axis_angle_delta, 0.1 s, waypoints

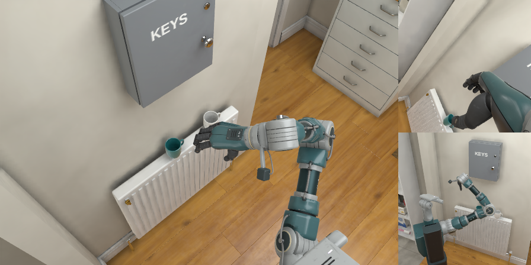R 321 -350 1250, 29 -14 -95, 94 -12 31, 72, tips 15 5 125, 21 91 126, 4 92 125, -12 91 122, -27 93 108. Camera 329 124 2089, 4 -54 -84, -100 -7 0

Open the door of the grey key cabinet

position: -0.8 -4.3 1.7; rotation: -0.42 -0.80 -0.43 5.5; gripper: 6.3; thumb: 0.1 1.0 -0.1; index: 0.0 -0.5 0.0; middle: 0.0 -0.4 0.0; ring: 0.0 -0.1 0.0; little: 0.0 -0.1 0.1
